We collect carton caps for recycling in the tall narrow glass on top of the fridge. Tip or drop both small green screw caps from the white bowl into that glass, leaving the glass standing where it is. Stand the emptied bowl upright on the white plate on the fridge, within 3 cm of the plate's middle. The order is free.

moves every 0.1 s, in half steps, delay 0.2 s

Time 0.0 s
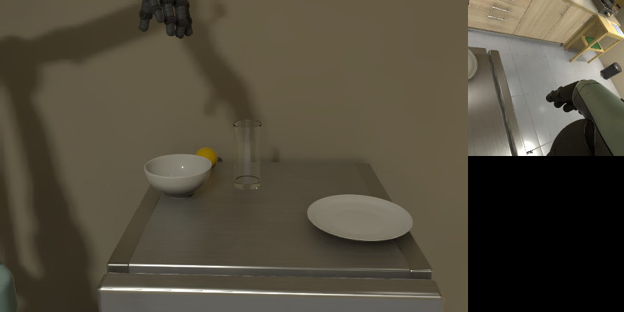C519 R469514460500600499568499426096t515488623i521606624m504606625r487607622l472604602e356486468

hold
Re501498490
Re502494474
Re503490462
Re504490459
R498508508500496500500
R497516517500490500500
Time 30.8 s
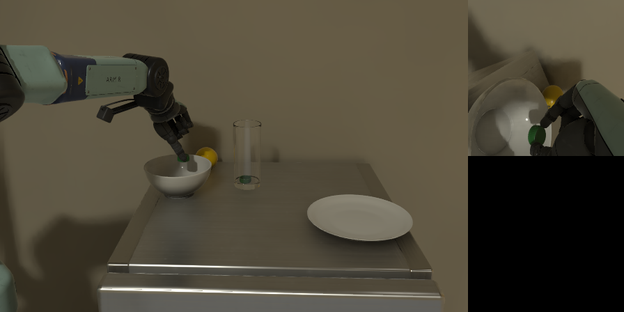C519 R469585509541591510478499598012t515527624i515564626m506545565r490541558l478541552e422523390

R516450506499508503500
R520444508499508503500
R526442509499508503500
R529444512499508503500e506488520
R535452513499510503500e511490524
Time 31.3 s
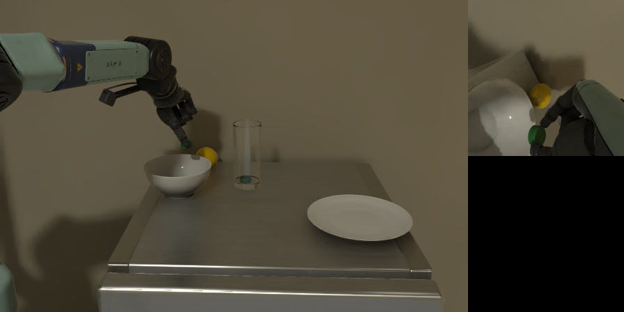C519 R471576510540591508482499598012t515527624i515564626m506545565r490541558l478541552e421520392

R541460514499510503500
R548466518499512503500
R557468520499512503500
R562472521501512504500
R567476520501512504500
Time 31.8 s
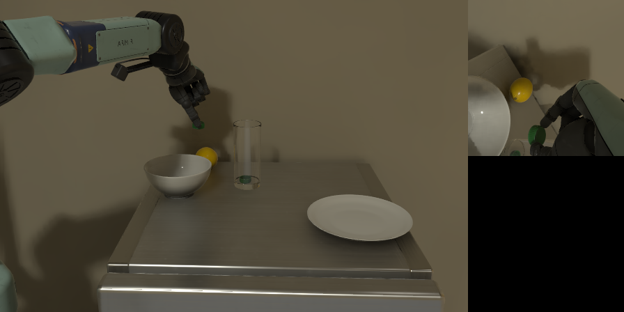C519 R477567513539592506487499599012t515527624i515564626m506545565r490541558l478541552e423518397

R567486518499512503500
R569494517499512503500
R569500514499512503500
R569506514499512503500
R557512513499510503500
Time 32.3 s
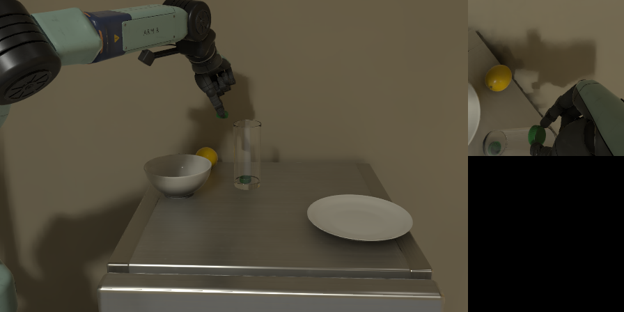C519 R491562516537593502496499600012t515527624i515564626m506545565r490541558l478541552e429517406

R542516513499508503500
R529518512e521516517
R521518510e517516511
R513514506
hold
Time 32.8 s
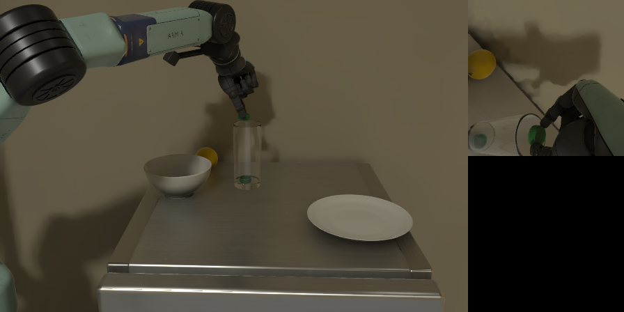C519 R503564519534594499504500600012t515527624i515564626m506545565r490541558l478541552e435520413

hold
hold
Rt500507499i501494499r500501499
Rt500502500i500498500r500501500
Rt500499500i500501500r500499500
Rt500496500i500505500m500500501r500499501
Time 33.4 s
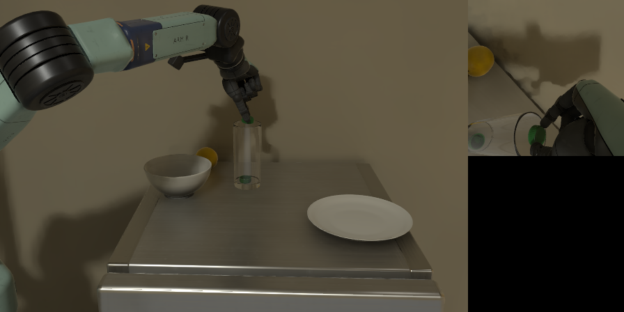C519 R505566520534594499504500600012t515527624i515564626m506545565r490542558l478541552e436521414

Rt500494500i500509500m500498503r500500503l500499503
Rm500499503r500500504
Rm500498505l500500503
Rm500500506l500500503
Rm500500506r500500502l500500502
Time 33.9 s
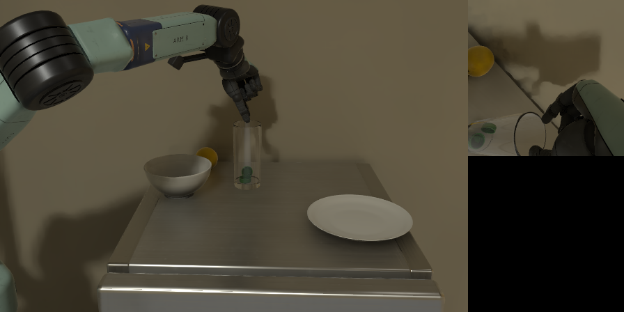C519 R505566520534594499504500600019t515523624i515570626m506543567r490541561l478540555e436521413

Rm500500502l500500502
Rm500501502r500500502
Rr500500502
Rr500499502l501498502
hold
Rl501499501
R496496498t500488500i500511499
R490490492503502501500t500476500i500523499
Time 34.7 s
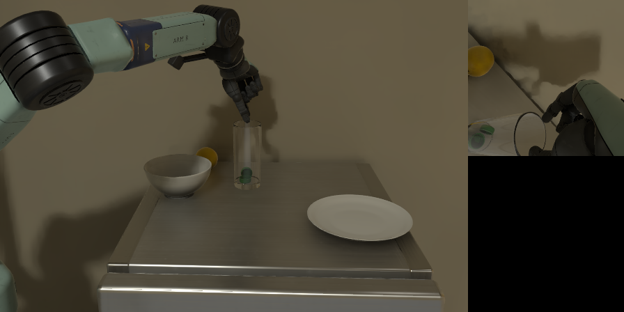C519 R505566520534594499504500600020t515523624i515572626m506544574r490540565l479539560e436521413

R478482486504502502500t500469499i500531498
R468480478508504504500
R456482470510504508500t500487498
R444486460514506510500
R435494450518508512500t500498500i500501500e452500421
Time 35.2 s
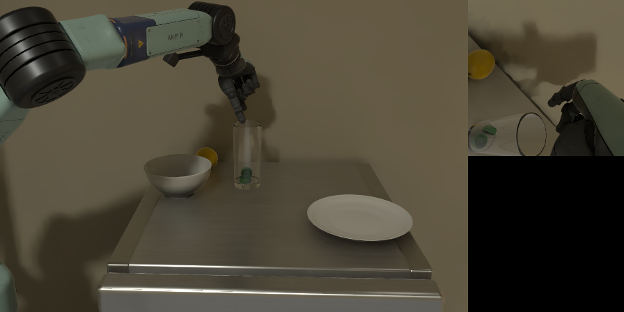C519 R502564518533594501505498600066t515492624i515603624m506544574r490540566l479539560e434520411

R426500444521508513500e446506411
R424506440522510514500e442514409
R424510440520510516500
R427514441519510514500
R429516441519508514500
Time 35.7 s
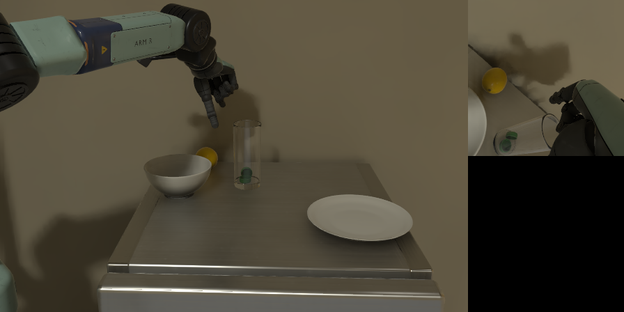C519 R488563508526596511511486598072t515488623i515606624m506544574r490540566l479539560e423519395

R433522444519508514500
R437530446518508512500
R440542446516508513500
R442554445517506511500
R447558449515506512500e452562431
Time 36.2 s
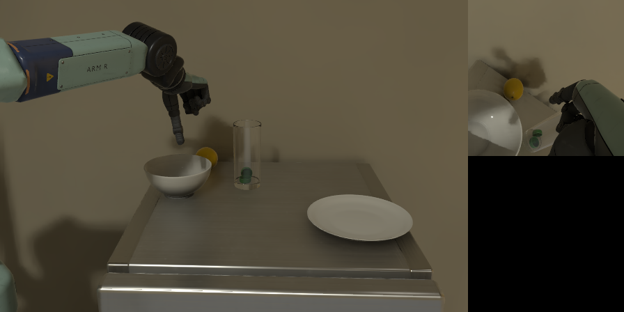C519 R473566497518596523520474594072t515488623i515606624m506544574r490540566l479539560e409524378

R454556456514506510500e456562441
R463546467511504509500e466550456
R472538473509504506500e471538467
R482526483506502506500e479526480
R489514491
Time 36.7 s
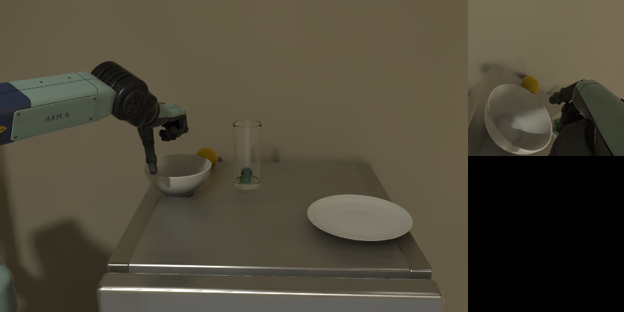C519 R463576488513594532526466590072t515488623i515606624m506544574r490540566l479539560e399536365

hold
hold
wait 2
Ri501500500m500500504
Ri504500500m499504522
Ri507500500m498527543
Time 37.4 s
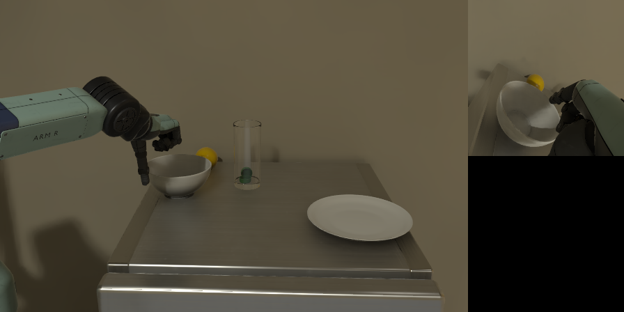C519 R459581485511593535528463589072t515488623i515606624m506544574r490540566l479539560e396539362

Ri507501500m499551543
Rm501551526
Rm502536507
Rm501517500
hold
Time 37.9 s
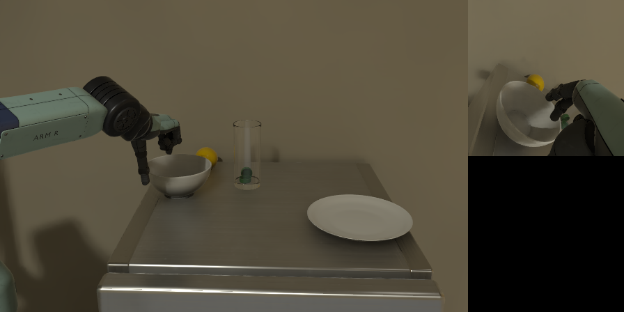C519 R460581485511593535528463589095t515488623i523606624m505589625r490540566l479539560e396539362

hold
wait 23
R501504502t500507501i500495501m500496500
R501506502t500516501i500483501m500487500
R502510503t500515501i500484501
R502512503t500513500i500487500m500488500
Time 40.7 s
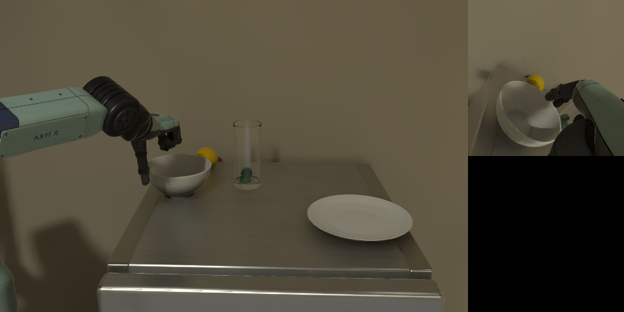C519 R460581485511593535528463589096t515488623i524606624m506606625r490540566l479539560e396539362

R502514503t500513500i500487500m500488500
R502516503t500514500i500487500m500488500
R502516506t500513500i500488500m500488500
R502516506t500510500i500495500m500488500
R502516506t500502500i500495500m501490500
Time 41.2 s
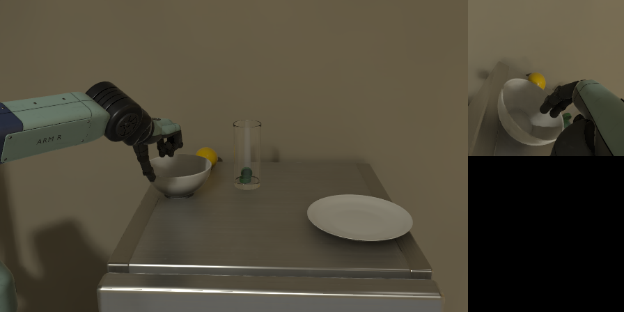C519 R460583486511593535528463589054t515513624i524580625m506584625r490540566l479539560e398539363

R501518504t500502500i500496500m501495500
R501518504t500499500i500499500m501500500
R502516506t500506499i500498499m500498499r500500499l500500499
R502516506t500501500i500499500m499499500r499500500l500500499
R500518507t500505499i500497500m499497500r500500499l500500499
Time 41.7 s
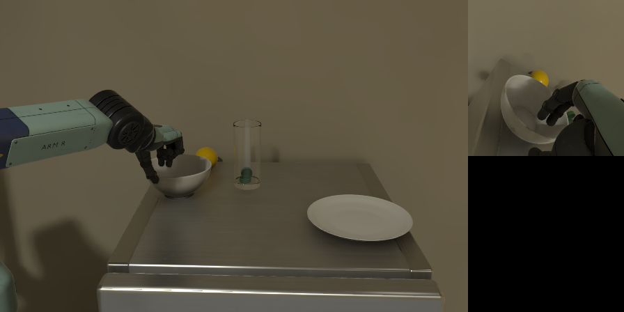C519 R460587487511593535528463589036t515521624i524571625m507572625r490540566l479539560e399539363

R500518507t500501500i500501500m500500501r500500501l500500501
R503518508t500506499i500498499m500498499r500500499l500500499
R504520507t500498500i500501500m500501500r500500501l500500501
R504520507
R503520508t500496501i500501501
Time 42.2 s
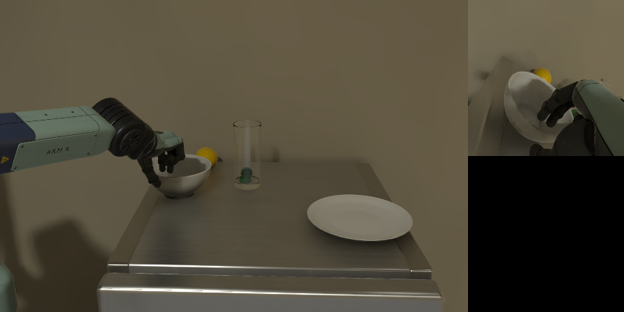C519 R461590488511593535528463589029t515526624i524570625m506570625r490540565l479539559e401539364

R503518508
R501516509
R502516506
R502516506
R501514504
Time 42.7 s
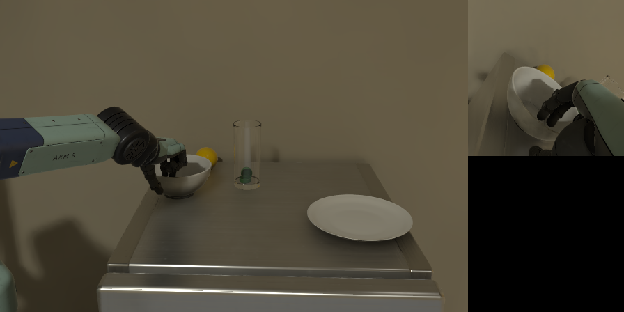C519 R461594490511593535528463589033t515523624i524570625m506571625r490540566l478539560e404539366

R501510504
R499508503
hold
R498502501
hold
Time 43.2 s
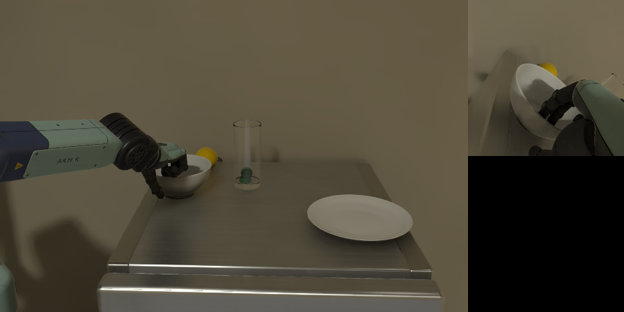C519 R461597491511593535528463589033t515523624i524570625m506571625r490540566l478539560e405539366

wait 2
Rt500506500i500495500m500496500
hold
Rt500505500i500494500m500495500
Rt500505500i500494500m500495500
Rt500504500i500494500m500495500
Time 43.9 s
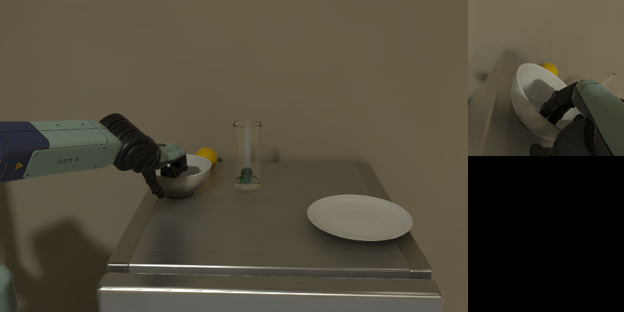C519 R461597491511593535528463589025t515527624i524567626m506568625r490540566l478539560e406539366

Rt500504500i500494500m500495500
Rt500504500i500494500m500495500
Rt500505500i500499500m500495500
Rt500505500i500500499m500495500
Rt500505500m501500500
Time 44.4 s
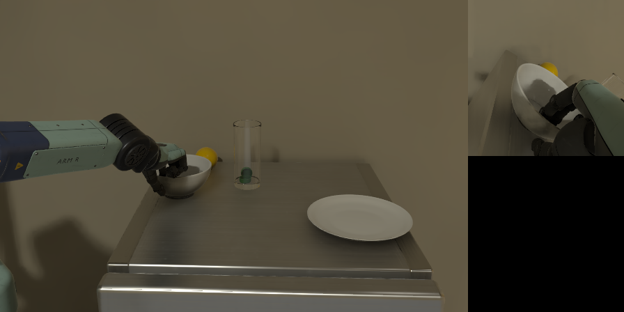C519 R461597491511593535528463589013t515532624i524560626m506561625r490540566l478539560e406539366

Rt501511496i499490497m500494497r500500499l500500499
Rt502523490i497484495m499488494r500500497l501500497
Rt504531484i496480493m498483491
Ri496483493m499485492r500500497l501501497
Rt505532484i497483493r500500497l501500497
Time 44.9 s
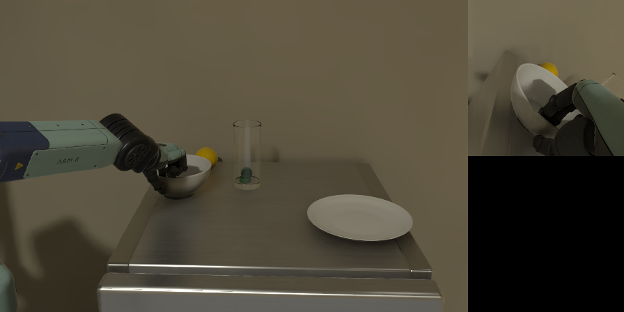C519 R461597491511593535528463589007t515537625i524558625m507558625r490540565l478539559e406539366

Rr500500497l500500498
Rr500500497l500500498
hold
Rr500501497l500501498
hold
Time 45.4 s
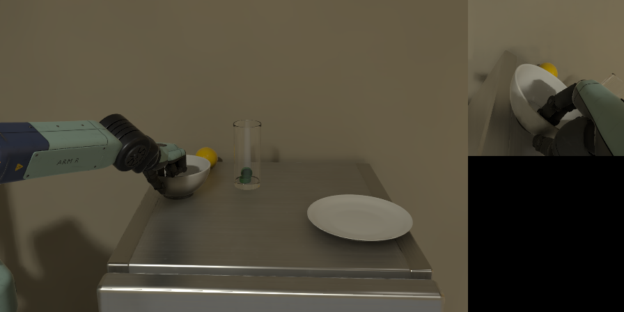C519 R461597491511593535528463589004t516537624i527555625m508556624r490540560l479540554e406539366

hold
R499498498m497487494r499501499l500501498
R499496498
R501490497
R503486498r500501499
R503482498
R502480499
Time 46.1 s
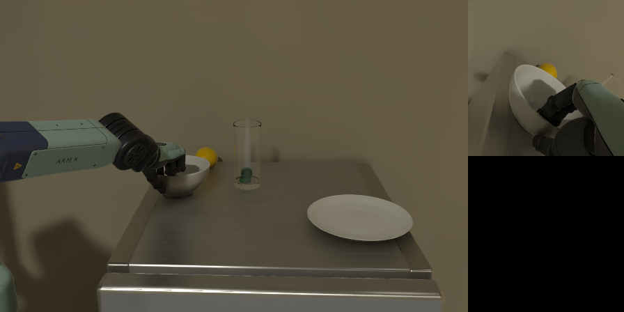C519 R461596491511593535528463589004t516537624i527555625m507556625r490542557l478541551e405539366

R501480497
R499480496
R501480494
R499480496t506531485i493484493m498485492r500501500l500501500
R502478496
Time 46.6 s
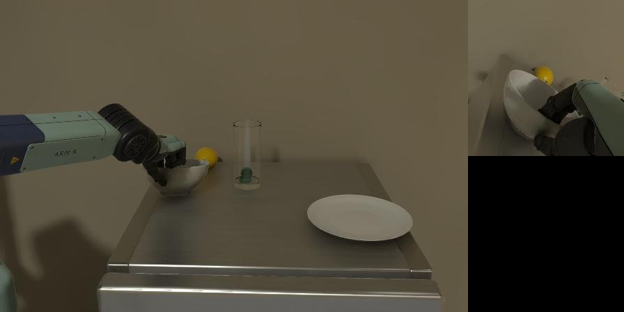C519 R462592490511593535528463589002t515538624i527555625m507557625r490542556l478541551e404538366

R502478496
R503480498
R502482499
R502486499
R502490499
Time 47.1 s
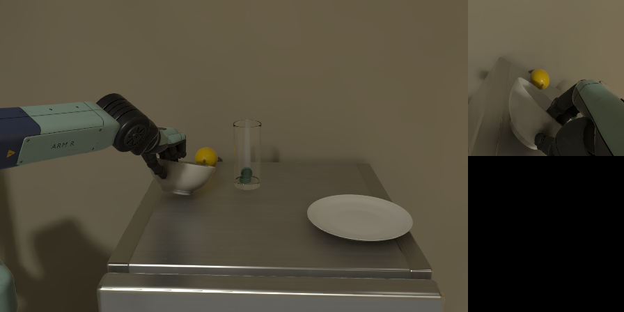C519 R462588490511593535528464589000t515540623i520555625m502554624r490543556l478542551e402538366

hold
hold
Rt505529485i500483492m503488493
hold
hold
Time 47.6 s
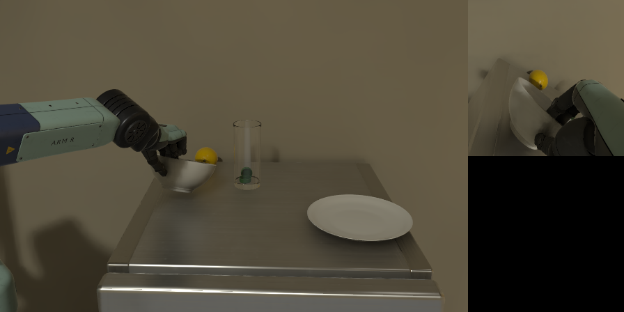C519 R462587489511593534528464589000t515540623i520555625m502554624r490543556l478542551e402537366

R503496493502502499500
R507492486503504498500t503528486i501484493
R511490476505506497500
R515488468508508494500
R520488462510510493500i496486494
